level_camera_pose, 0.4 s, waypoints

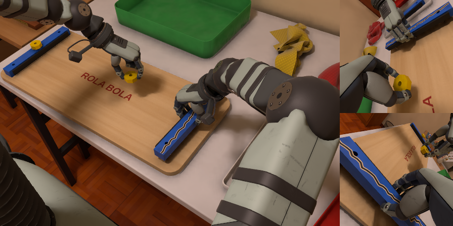R -7 669 575, 0 100 0, -81 0 58, 29, tips 14 18 104, 17 60 105, 3 59 105, -11 59 102. L -154 618 684, 0 100 0, -100 0 8, 17, tips 12 -19 104, 12 -59 105, 5 -38 53, -9 -36 47. Base. Camera 1485, -6 75 66, 100 8 0
R498667394500600500419500558029t500500500i500500500m500500500r500500500 L462655421500600500400500508017t500500500i500500500m500500500r500500500 B500500500

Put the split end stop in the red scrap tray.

R498664394500600500419500559014t502534487i500479493m500488496r500495499 L462654421500600500400500508002t502484496i502514496
